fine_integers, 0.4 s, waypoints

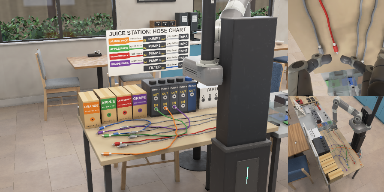R 337 -300 870, 2 -13 -99, 99 -15 4, 22, tips 0 -24 158, 30 123 159, 0 22 160, -30 124 157. Base. Camera -1181 764 1508, 92 -28 -29, -30 -96 -2
33665,-29955,86966,22954,19755,-965,2186,0,-2352,15804,3034,12275,15880,0,2164,15988,-3034,12436,15732,0,0,0

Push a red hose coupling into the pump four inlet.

33946,-29008,82434,23050,19659,-968,2192,0,-2339,15808,3034,12493,15685,0,2192,16002,-3034,12429,15739,-1,1,-2
